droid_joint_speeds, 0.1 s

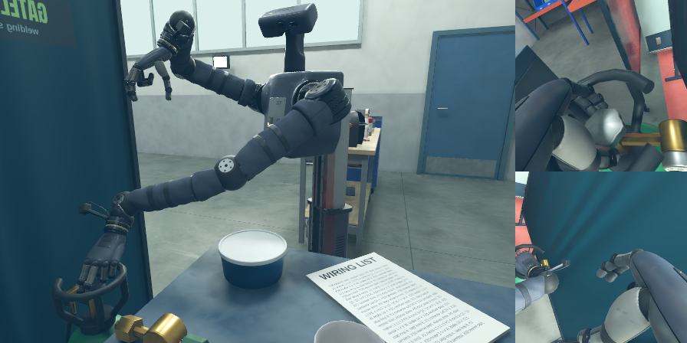R joints 112 15 -78 94 -104 99 -104, 518 17 1343, 0 0 -100, 100 0 0, 76, tips 15 1 124, 24 90 125, 6 93 125, -10 40 67, -21 39 60. L joints 55 -3 -54 30 -6 -76 113, 713 173 880, 24 6 -97, -34 -93 -14, 53, tips 14 -13 125, 25 -81 126, 7 -80 125, -10 -43 56, -22 -42 52. Torso joints 820. Camera 597 976 1356, -37 -89 -25, -92 39 -1

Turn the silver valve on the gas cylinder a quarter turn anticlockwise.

[0.00, 0.00, 0.00, 0.00, 0.00, 0.00, 0.00, 0.34, 0.001, 0.090, 0.010, -0.005, -0.056, 0.001, 0.000, -0.045, 0.000, 0.006, 0.013, -0.018, 0.001, 0.003, -0.021, 0.00, 0.00, 0.00, 0.01, 0.00, 0.00, 0.00, 0.25, 0.000, 0.037, 0.000, -0.010, -0.050, 0.000, 0.000, -0.069, 0.000, 0.000, 0.010, 0.040, 0.005, 0.020, 0.043, 0.000]
